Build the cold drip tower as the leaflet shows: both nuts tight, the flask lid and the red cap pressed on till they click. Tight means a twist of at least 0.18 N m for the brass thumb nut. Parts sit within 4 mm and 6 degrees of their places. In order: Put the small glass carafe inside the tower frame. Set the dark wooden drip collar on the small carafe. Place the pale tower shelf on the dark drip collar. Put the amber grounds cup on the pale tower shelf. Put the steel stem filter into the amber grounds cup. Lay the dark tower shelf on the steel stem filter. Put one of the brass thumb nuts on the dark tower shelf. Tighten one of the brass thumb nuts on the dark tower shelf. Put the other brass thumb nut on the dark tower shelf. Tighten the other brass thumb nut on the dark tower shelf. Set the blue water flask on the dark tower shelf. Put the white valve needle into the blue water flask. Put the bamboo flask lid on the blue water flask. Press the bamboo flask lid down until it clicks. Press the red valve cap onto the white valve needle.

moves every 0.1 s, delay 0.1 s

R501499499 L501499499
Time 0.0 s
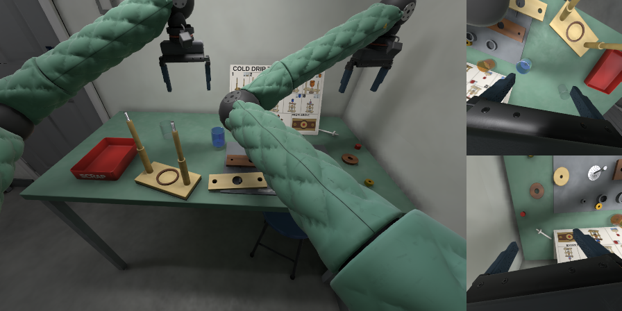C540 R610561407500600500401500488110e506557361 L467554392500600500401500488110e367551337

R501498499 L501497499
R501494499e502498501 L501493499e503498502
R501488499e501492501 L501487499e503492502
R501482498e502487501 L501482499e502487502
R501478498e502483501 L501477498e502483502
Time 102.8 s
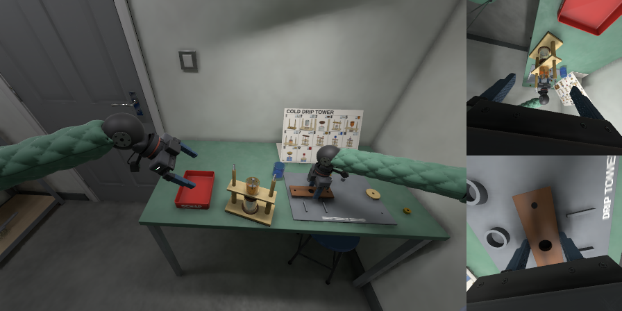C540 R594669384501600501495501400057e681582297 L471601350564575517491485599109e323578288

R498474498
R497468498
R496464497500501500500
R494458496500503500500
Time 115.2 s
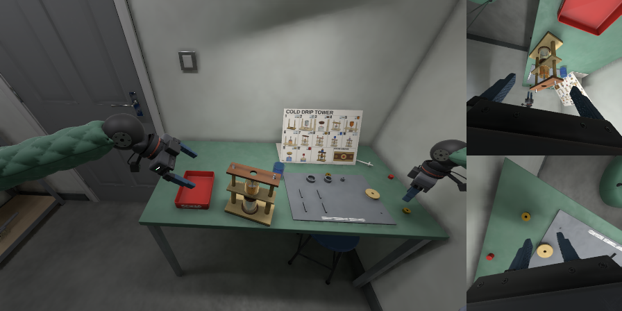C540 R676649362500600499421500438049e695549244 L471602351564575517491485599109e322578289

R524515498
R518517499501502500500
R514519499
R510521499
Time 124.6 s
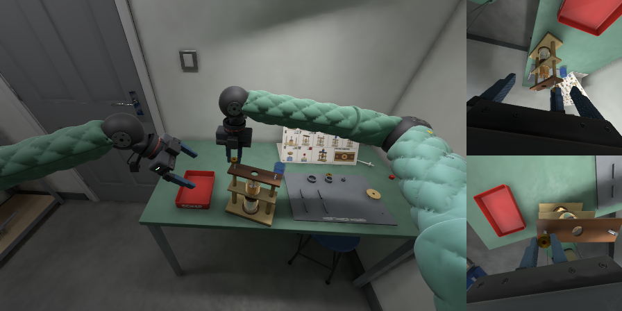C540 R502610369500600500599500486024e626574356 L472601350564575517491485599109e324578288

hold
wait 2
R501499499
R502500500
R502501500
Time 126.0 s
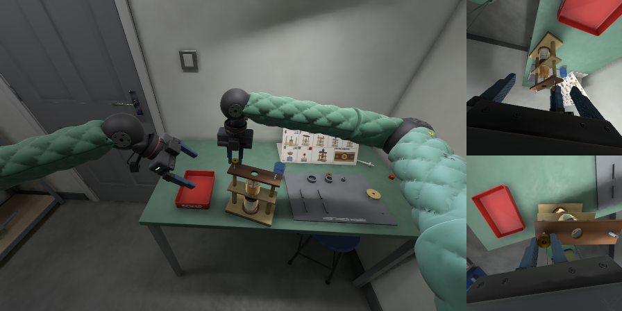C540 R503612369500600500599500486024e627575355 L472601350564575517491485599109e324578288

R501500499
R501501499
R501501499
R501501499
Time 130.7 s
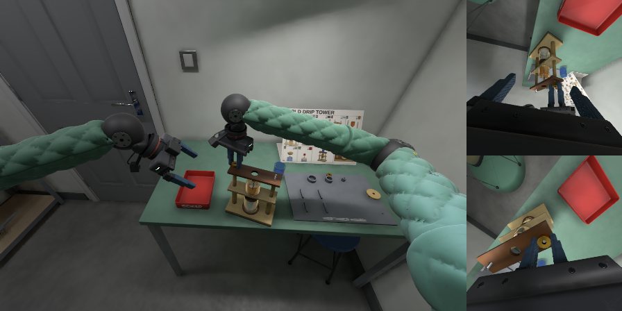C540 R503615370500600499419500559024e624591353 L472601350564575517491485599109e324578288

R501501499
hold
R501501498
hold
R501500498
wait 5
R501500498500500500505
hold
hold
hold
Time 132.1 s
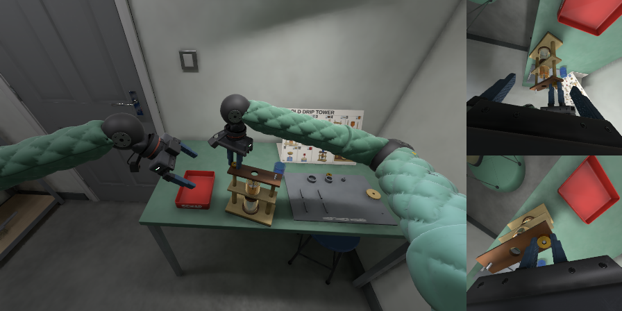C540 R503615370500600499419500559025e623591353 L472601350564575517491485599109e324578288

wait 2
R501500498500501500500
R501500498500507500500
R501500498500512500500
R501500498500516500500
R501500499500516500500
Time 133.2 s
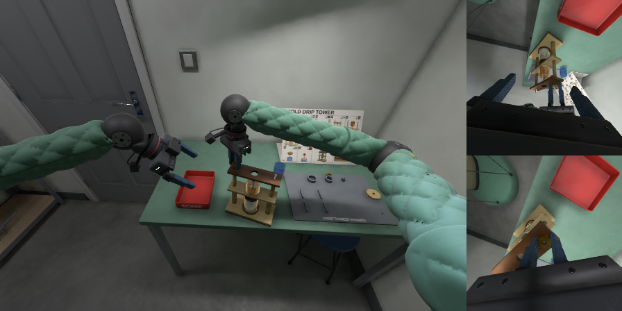C540 R503616370500600499442500581025e623593353 L472601350564575517491485599109e324578288

R501500498500515500500
R501500498500510500500
hold
hold
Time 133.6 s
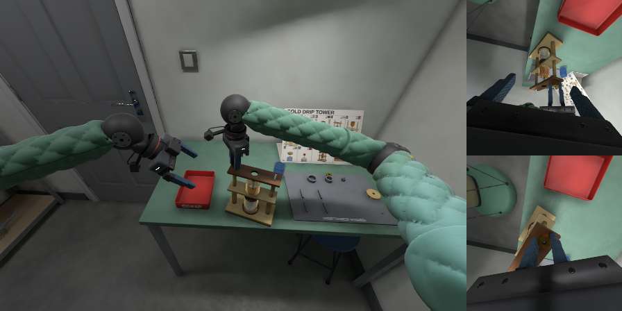C540 R503616370500600500459500591025e623594353 L472601350564575517491485599109e324578288

R501499499500500500514
hold
hold
hold
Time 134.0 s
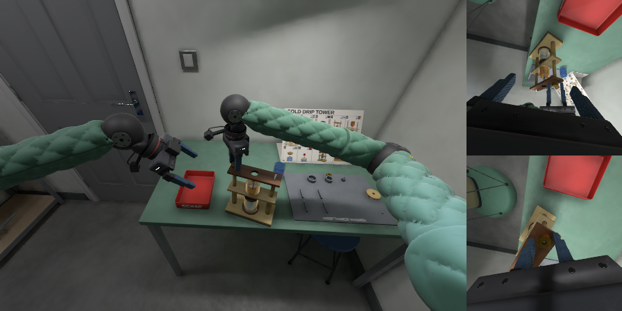C540 R503616370500600500460500591039e623594353 L472601350564575517491485599109e324578288

hold
R501498499500496500500
R501498499500479500500
R501499499500462500500
R501499499500453500500
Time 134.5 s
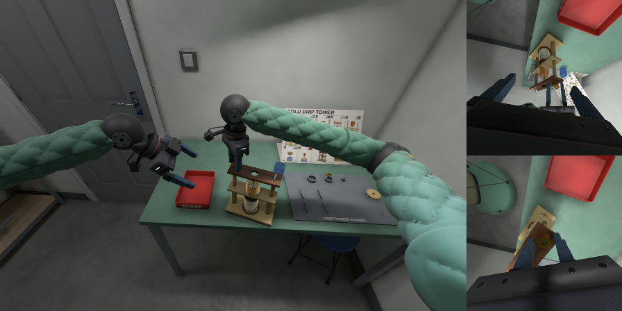C540 R503615370500600499455500589039e623594353 L472601350564575517491485599109e324578288

R501499499500451501500
R501498499500451501500
R502499499500451500500
R501499499500452500500
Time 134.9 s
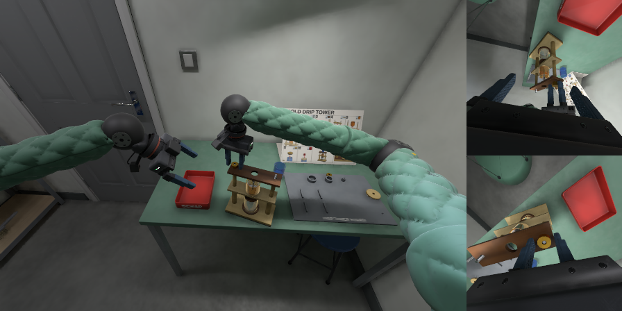C540 R503616370500600499410500543039e624592353 L472601350564575517491485599109e324578288

R501499499500453500500
R501498500500451500500
R501498499500451500500
R501498499500451501500
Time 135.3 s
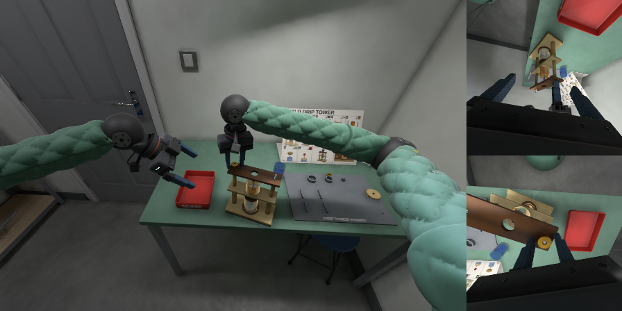C540 R503616370500600499403500476039e624589354 L472601350564575517491485599109e324578288

R501499499500451501500
R501499499500452500500
R500499498500453500500
R500498498500452500500
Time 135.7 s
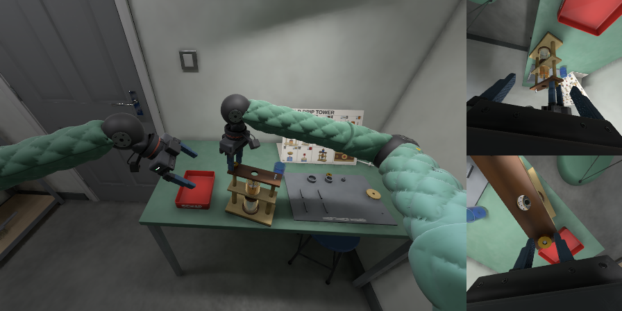C540 R503616370500600499448500414039e625587354 L472601350564575517491485599109e324578288

R501498499501452500500
R502499499501452500500
R502499499500454500500
R501499499500469500500
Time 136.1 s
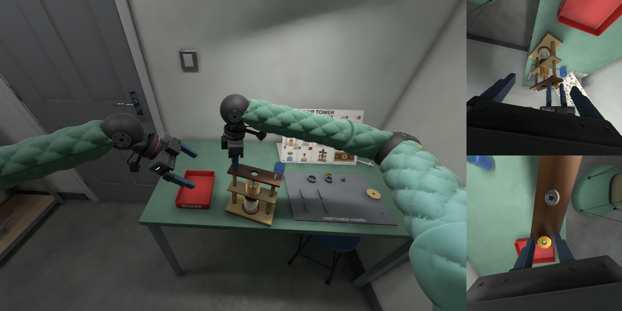C540 R502615370501600500514500401039e625585354 L472601350564575517491485599109e324578288

hold
hold
hold
hold
R501498499500500500496
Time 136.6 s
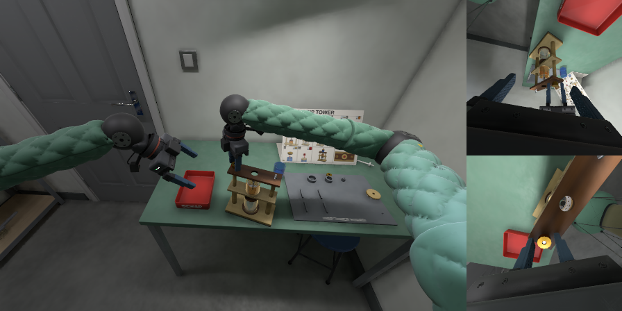C540 R502616370501600500540500409039e625585354 L472601350564575517491485599109e324578288

hold
hold
R501499499500500501496
hold
R502499499500500500496
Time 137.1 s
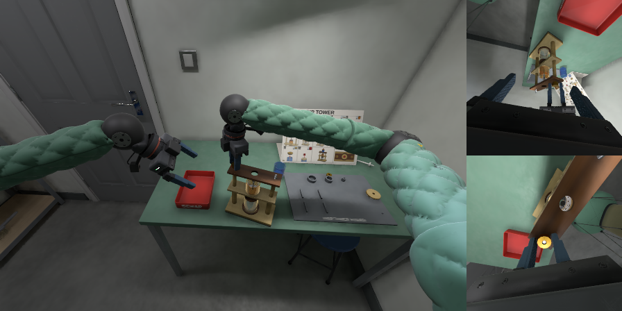C540 R502615370500600500541500409030e625585354 L472601350564575517491485599109e324578288

hold
R501499499500500500496
hold
R501499499500500500496
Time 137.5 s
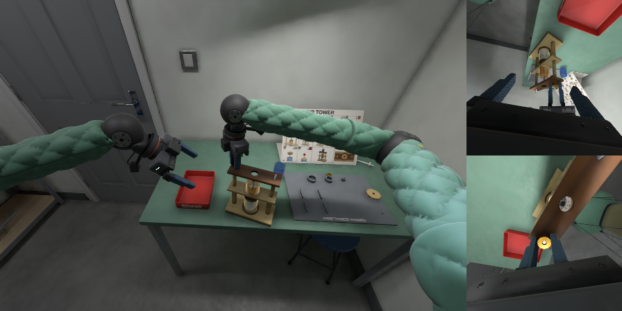C540 R502616370500600500541500409025e625585354 L472601350564575517491485599109e324578288

hold
R501499499500500500496
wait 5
R501499499500508500500
R501499499500523500500
R501499499500536500500
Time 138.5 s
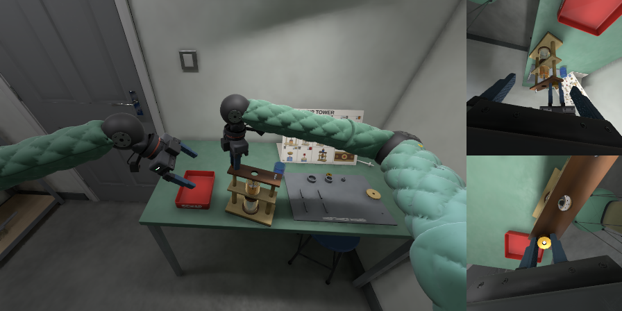C540 R502616370501600500533500406025e625585354 L472601350564575517491485599109e324578288

R500499499500541500500
R501499499500541500500
R501499499500541500500
R501499499500542500500
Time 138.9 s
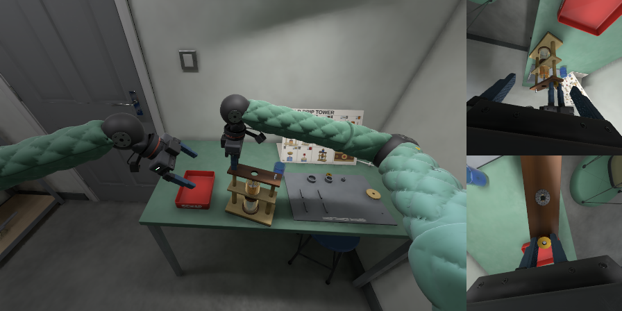C540 R502616370501600500476500403025e624587354 L472601350564575517491485599109e324578288

R501499499500542500500
R500499499500543501500
R501498499500542501500
R501498499500541500500
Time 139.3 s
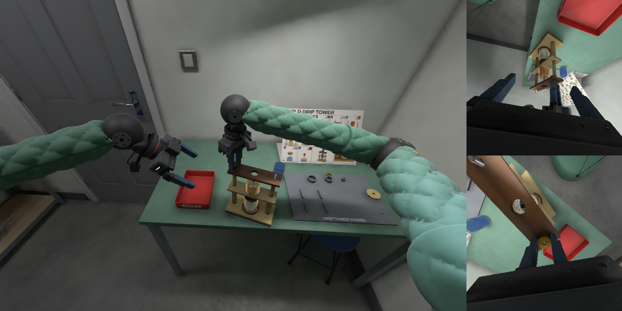C540 R503616370500600499431500428025e624590354 L472601350564575517491485599109e324578288

R501498499500542500500
R501498499500542500500
R501498499500542500500
R501498498500542500500
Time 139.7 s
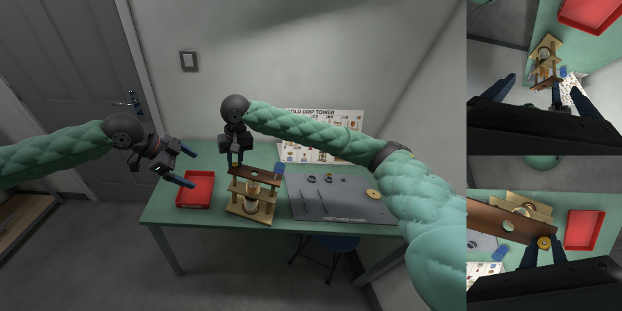C540 R503616370500600499401500487025e623593353 L472601350564575517491485599109e324578288

R501498499500542500500
R501498499500542500500
R501498499500542500500
R501498499500543500500
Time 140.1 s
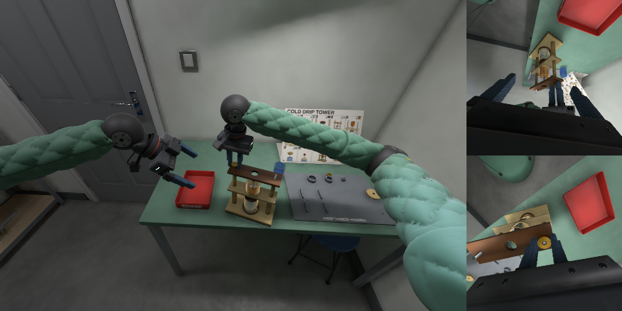C540 R503616370500600499407500537025e622597352 L472601350564575517491485599109e324578288

R501498499500542500500
R501498499500541500500
R501498499500534500500
R501498499500519500500
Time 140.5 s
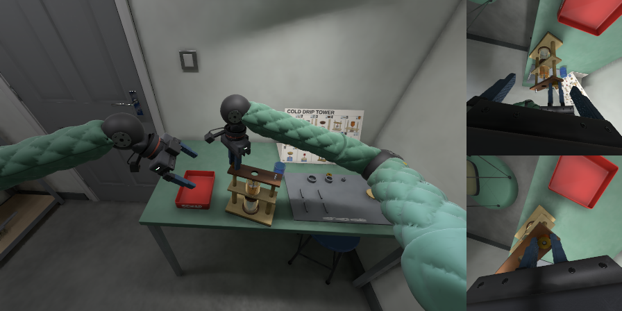C540 R503616370499600499450500587025e621600352 L472601350564575517491485599109e324578288

R501498498500506500500
hold
hold
R501499499500500500514
hold
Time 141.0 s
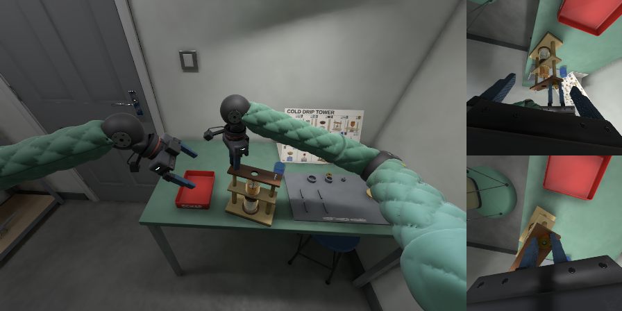C540 R503616369499600500460500592025e620601352 L472601350564575517491485599109e324578288

hold
hold
hold
hold
R501498499500491500500
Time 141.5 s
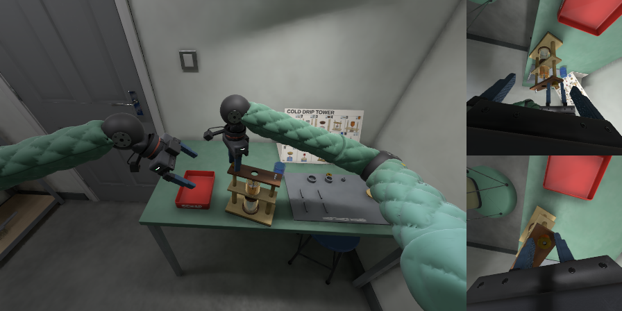C540 R503616370499600500460500592039e620601352 L472601350564575517491485599109e324578288

R502498499500473500500
R502498499500458500500
R501499499500452501500
R501499499500452501500
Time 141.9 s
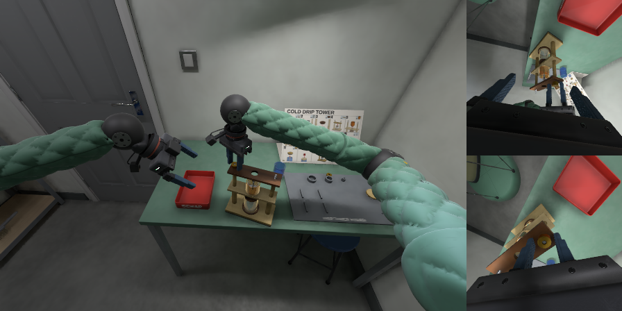C540 R503616370500600499426500568039e621600352 L472601350564575517491485599109e324578288

R501499499500451500500
R501498499500451500500
R501498499500452500500
R501499499500452500500
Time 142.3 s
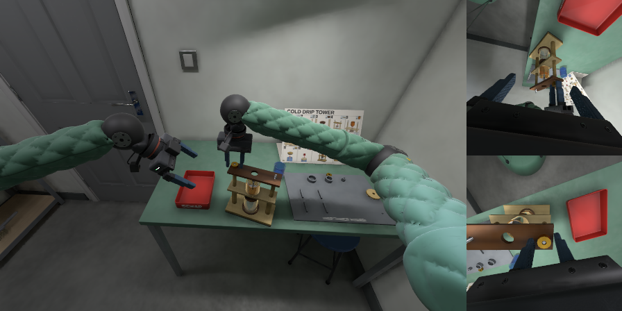C540 R503616370500600499400500505039e622597353 L472601350564575517491485599109e324578288

R501499499500452500500
R501499499500453500500
R502498499500452501500
R502498499500452501500
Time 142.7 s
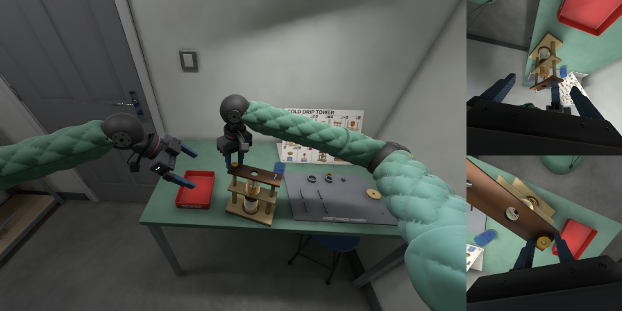C540 R502616370501600499420500441039e622594353 L472601350564575517491485599109e324578288

R502498500500451500500
R501499499500452500500
R500499499500452500500
R501499499501452500500
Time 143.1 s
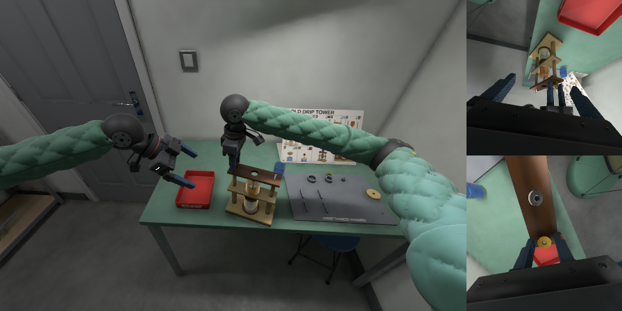C540 R502616370501600499476499403039e623591354 L472601350564575517491485599109e324578288

R501498499501452500500
R501498499500456500500
R501499499500474500500
hold
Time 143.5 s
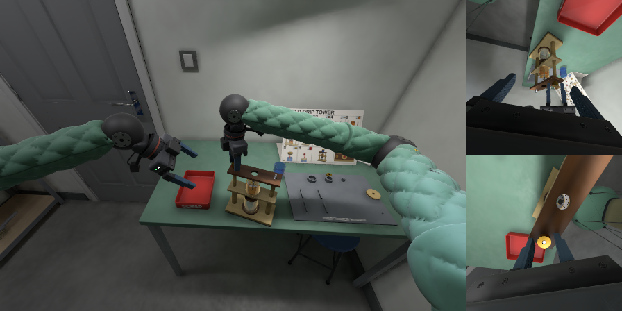C540 R502616370501600500538500408039e624589354 L472601350564575517491485599109e324578288

R501499499500499501500
hold
hold
R501499498500500500496
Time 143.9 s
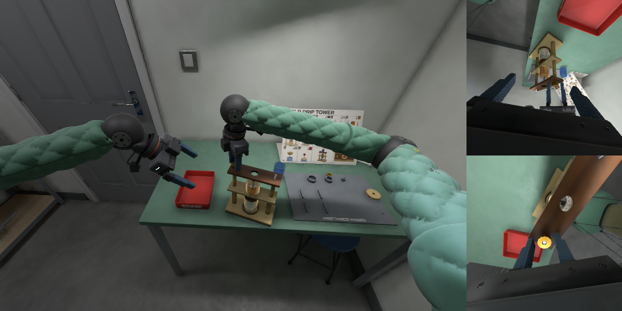C540 R502616370500600500541500409039e624589354 L472601350564575517491485599109e324578288

hold
hold
R501498499500500500496
hold
R501499499500500500496
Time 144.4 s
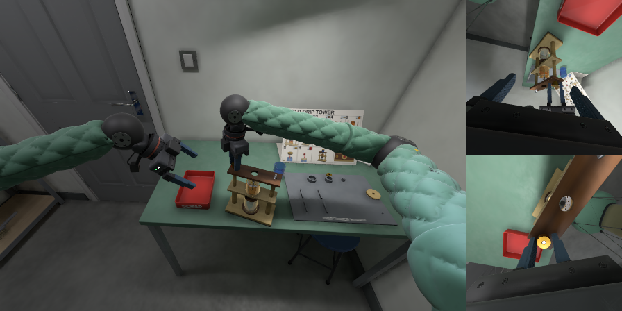C540 R502616369501600500541500409030e624589354 L472601350564575517491485599109e324578288

hold
R501499499500500500496
hold
R502498499500500500496
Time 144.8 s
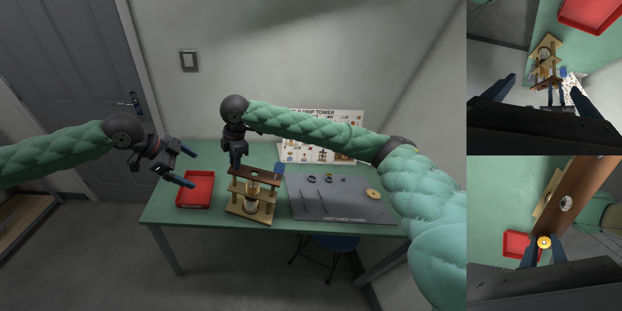C540 R502616369501600500541500409025e624589354 L472601350564575517491485599109e324578288

hold
R501498499500500500496
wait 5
R501498499500505500500
R501498499500520500500
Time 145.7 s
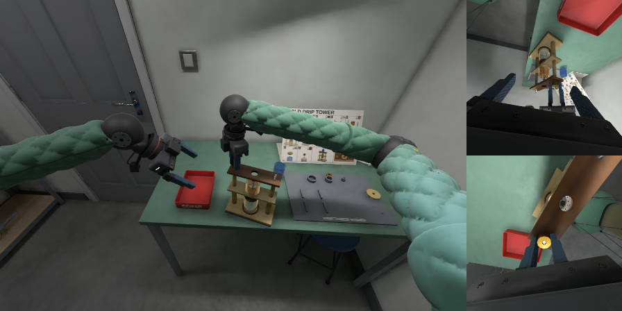C540 R502616369501600500540500409025e624589354 L472601350564575517491485599109e324578288

R501498499500535500500
R501498499500541500500
R501498499500541500500
R501498499500541500500
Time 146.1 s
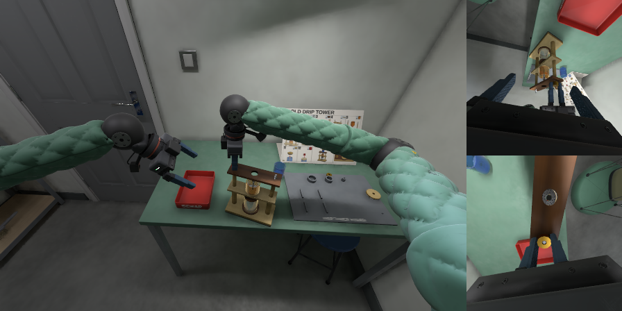C540 R502616370501600500494500400025e623591354 L472601350564575517491485599109e324578288

R501498499500542500500
R501498499500542500500
R501498499500541500500
R501498499500542500500
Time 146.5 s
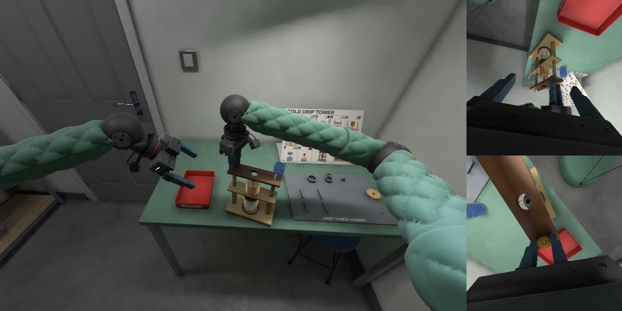C540 R502616370500600499439500421025e623594353 L472601350564575517491485599109e324578288

R501498499500542500500
R501498499500542500500
R501498499500542500500
R501498499500542500500
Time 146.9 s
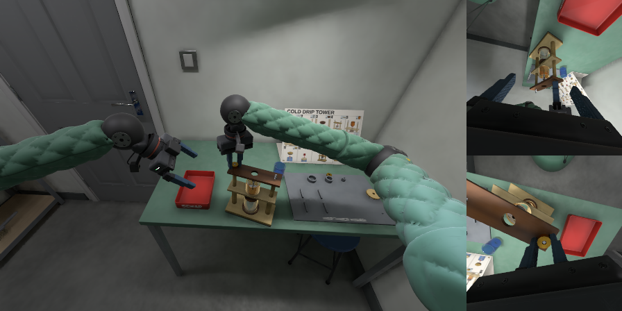C540 R503616370500600499405500469025e622597353 L472601350564575517491485599109e324578288

R501498499500542500500
R501498499500542500500
R501498499500542500500
R501498499500542500500
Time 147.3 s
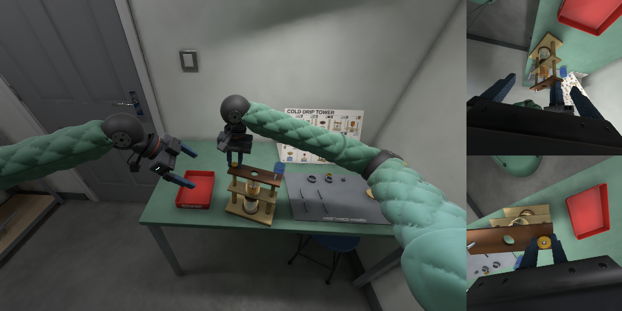C540 R503616370500600499402500521025e620600352 L472601350564575517491485599109e324578288

R501498499500542500500
R501498499500542500500
R501498499500541500500
R501498499500537500500
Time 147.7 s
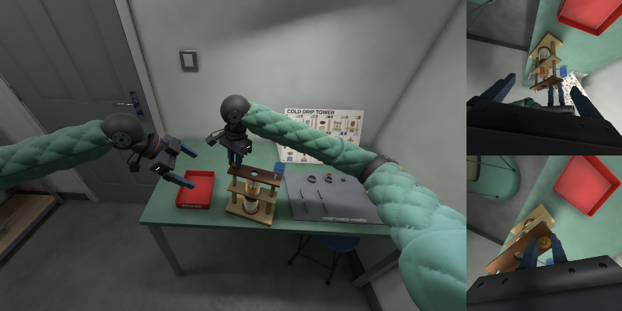C540 R503616370500600499437500578025e619604351 L472601350564575517491485599109e324578288

R501498499500522500500
hold
hold
R501499499500500500515
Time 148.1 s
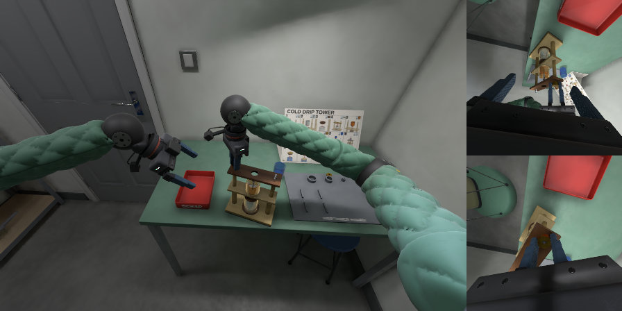C540 R503616370499600500460500592025e618607351 L472601350564575517491485599109e324578288

R501499499500500500514
hold
hold
hold
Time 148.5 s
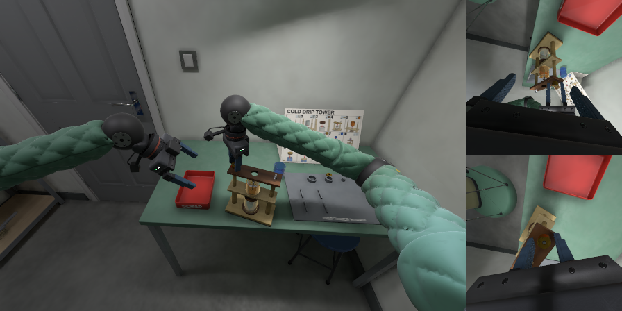C540 R503616370500600499460500592039e618607351 L472601350564575517491485599109e324578288

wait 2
R501498499500494500500
R501498499500477500500
R501499499500461500500
R501499499500453500500
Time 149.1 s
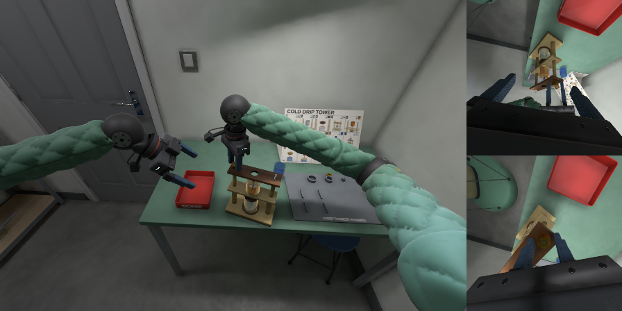C540 R503616370500600499442500582039e618606351 L472601350564575517491485599109e324578288

R502499498500451501500
R502498499500451501500
R501499499500452500500
R501499499500451500500
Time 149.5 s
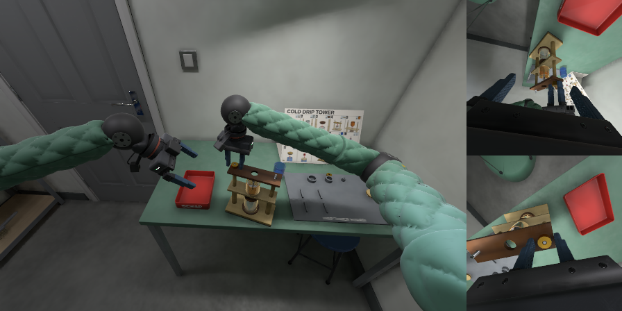C540 R503616370499600499406500535039e620602351 L472601350564575517491485599109e324578288

R501498499500452500500
R501498499500452500500
R500498499500452500500
R501499499500452501500
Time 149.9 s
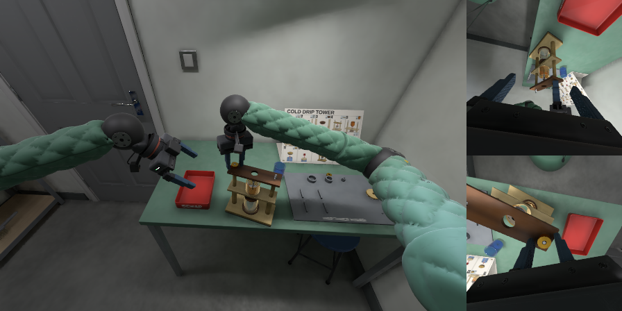C540 R503616370501600499409500458039e621599352 L472601350564575517491485599109e324578288

R501499499500452501500
R501499499500452500500
R501498499501452500500
R501498499500452500500
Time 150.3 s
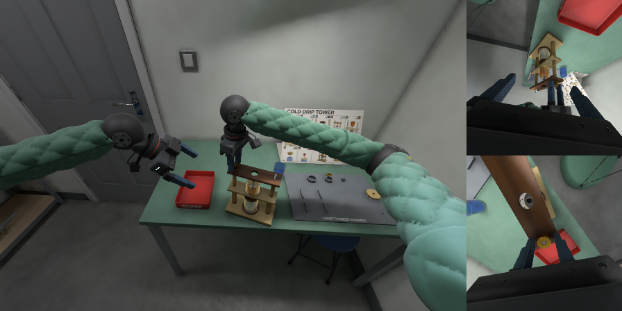C540 R502616370501600499457500410039e622595353 L472601350564575517491485599109e324578288

R501499499500452500500
R501499500500452500500
R502498500500454500500
R502498499500471500500
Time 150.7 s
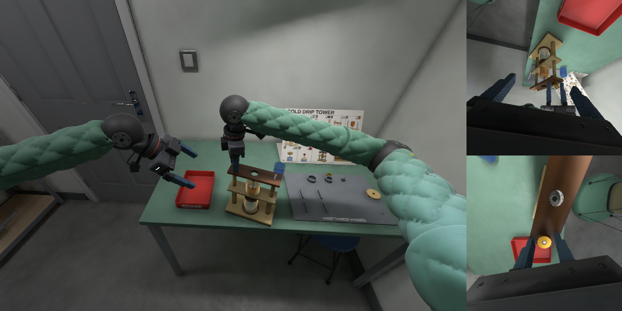C540 R502616370501600500524500403039e623592353 L472601350564575517491485599109e324578288

hold
hold
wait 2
R501499499500500501496
hold
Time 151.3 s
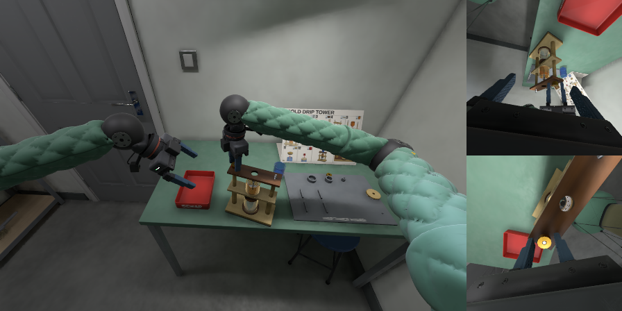C540 R502616370501600500540500408039e623591354 L472601350564575517491485599109e324578288

hold
R501499498500500500496
hold
R501499499500500500496
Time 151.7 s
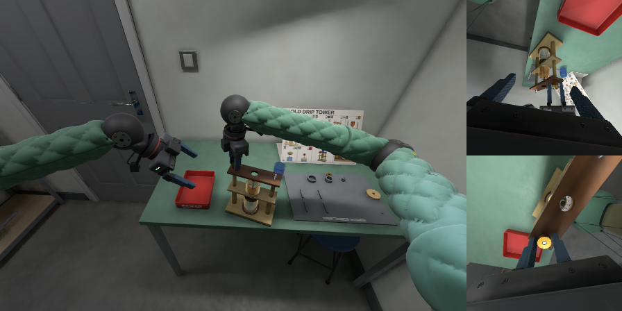C540 R502616370500600500540500408032e623592353 L472601350564575517491485599109e324578288

hold
R501498499500500500496
hold
R501498499500500500496
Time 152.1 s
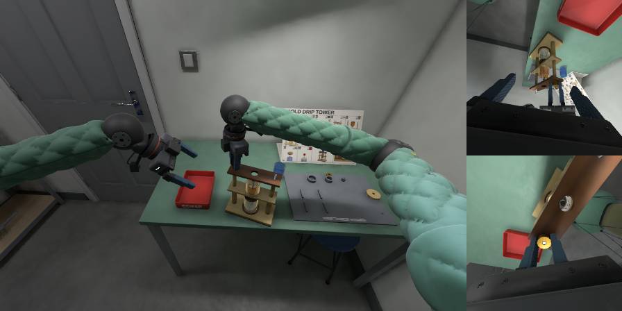C540 R502616370500600500540500408025e623592353 L472601350564575517491485599109e324578288

hold
R501498499500500500496
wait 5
R501498499500509500500
R501498499500525500500
R501498499500537500500
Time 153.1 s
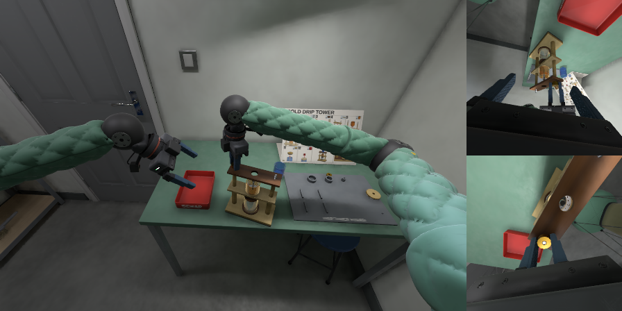C540 R502616370500600500536500407025e623592353 L472601350564575517491485599109e324578288

R501498499500542500500
R501498499500542500500
R501498499500542500500
R501498499500542500500
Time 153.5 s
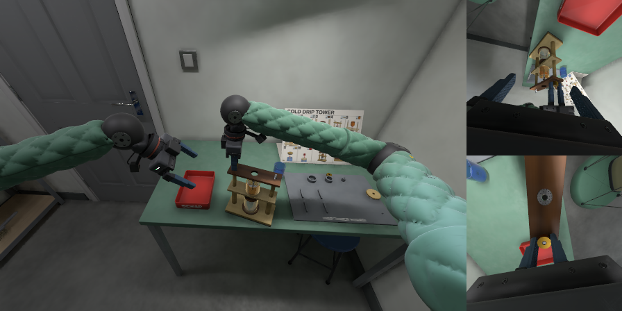C540 R502616370500600500489500401025e623595353 L472601350564575517491485599109e324578288

R501498499500542500500
R501498499500542500500
R501498499500542500500
R501498499500542500500
